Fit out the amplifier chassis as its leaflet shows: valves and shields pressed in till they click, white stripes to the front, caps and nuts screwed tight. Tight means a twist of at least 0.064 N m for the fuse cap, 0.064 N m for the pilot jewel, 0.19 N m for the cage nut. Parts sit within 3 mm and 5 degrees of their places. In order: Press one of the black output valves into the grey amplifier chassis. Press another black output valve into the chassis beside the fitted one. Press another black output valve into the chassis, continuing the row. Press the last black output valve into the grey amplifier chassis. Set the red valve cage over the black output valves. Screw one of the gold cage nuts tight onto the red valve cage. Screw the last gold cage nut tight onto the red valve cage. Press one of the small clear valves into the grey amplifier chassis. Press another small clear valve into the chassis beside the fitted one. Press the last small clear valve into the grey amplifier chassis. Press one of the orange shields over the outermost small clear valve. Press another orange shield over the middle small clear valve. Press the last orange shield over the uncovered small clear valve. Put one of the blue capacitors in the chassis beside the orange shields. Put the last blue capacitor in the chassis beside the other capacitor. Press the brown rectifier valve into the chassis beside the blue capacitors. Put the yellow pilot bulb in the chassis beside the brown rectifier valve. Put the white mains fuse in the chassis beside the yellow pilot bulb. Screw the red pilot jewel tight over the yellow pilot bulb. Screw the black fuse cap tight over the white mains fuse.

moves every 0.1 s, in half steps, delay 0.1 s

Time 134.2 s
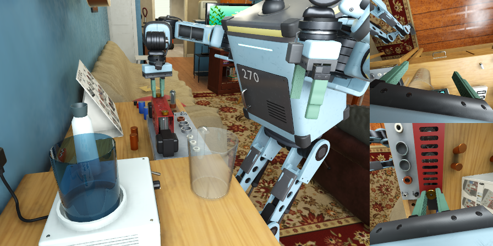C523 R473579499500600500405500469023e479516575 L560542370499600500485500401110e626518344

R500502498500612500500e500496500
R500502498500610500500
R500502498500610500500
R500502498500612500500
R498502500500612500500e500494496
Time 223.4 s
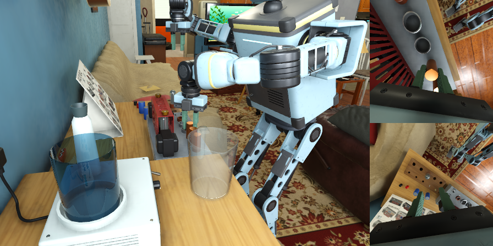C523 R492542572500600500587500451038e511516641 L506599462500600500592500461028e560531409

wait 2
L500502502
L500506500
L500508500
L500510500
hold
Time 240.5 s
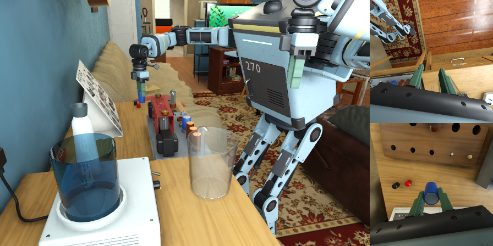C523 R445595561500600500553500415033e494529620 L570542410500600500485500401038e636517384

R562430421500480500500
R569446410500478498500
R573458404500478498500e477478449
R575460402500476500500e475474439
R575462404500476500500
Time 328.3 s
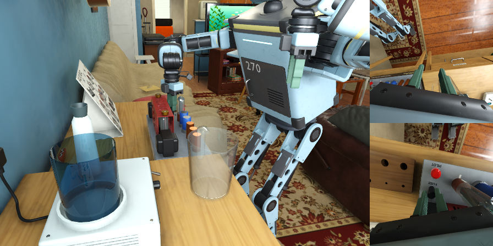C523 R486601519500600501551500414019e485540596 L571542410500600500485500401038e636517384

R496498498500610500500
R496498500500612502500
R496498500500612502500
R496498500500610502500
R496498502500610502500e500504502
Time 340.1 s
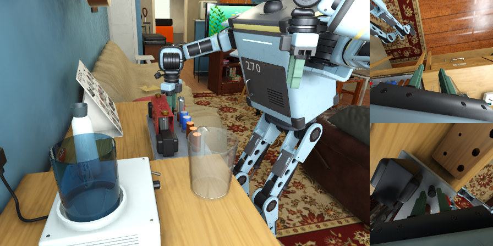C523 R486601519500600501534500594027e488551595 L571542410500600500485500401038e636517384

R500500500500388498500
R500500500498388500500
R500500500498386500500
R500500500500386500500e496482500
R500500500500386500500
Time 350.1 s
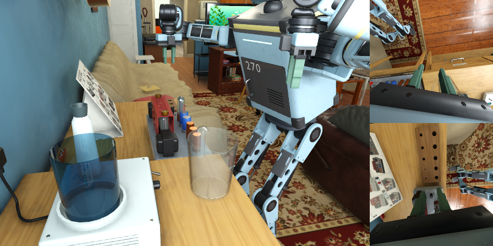C523 R482554550500600501593500536027e495523623 L571542410500600500485500401038e636517384

done
